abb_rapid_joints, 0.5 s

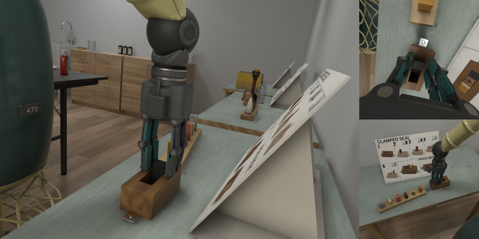R joints 151 10 33 127 -38 -39 -29, 544 -31 67, 1 1 -100, 100 -6 1, 37. Torso joints 406. Camera 697 -461 274, -27 92 -26, 94 31 11
MoveAbsJ [151.3,10.2,32.7,126.7,-38.4,-38.8,-29.2], vmax, fine, tool0;
g_MoveTo 37.1;
Set_torso [405.5];

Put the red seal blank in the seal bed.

MoveAbsJ [152.7,11.2,33.8,126.2,-37.2,-41.2,-29.9], vmax, fine, tool0;
g_MoveTo 44.4;
